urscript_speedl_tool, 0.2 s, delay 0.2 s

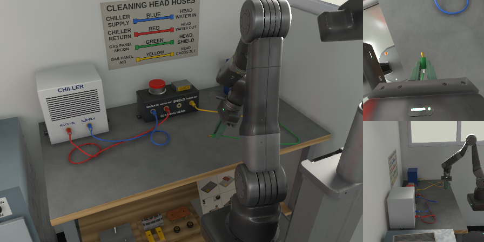R 139 713 1006, -37 93 -6, -15 0 99, 15. Base. Camera 802, 0 54 84, 100 0 0

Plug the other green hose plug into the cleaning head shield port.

speedl(in_tool([0.074, 0.144, -0.009, -0.26, 0.00, 0.63]), a=5)
rq_move(255)
set_base([0.000, 0.000, 0.00])
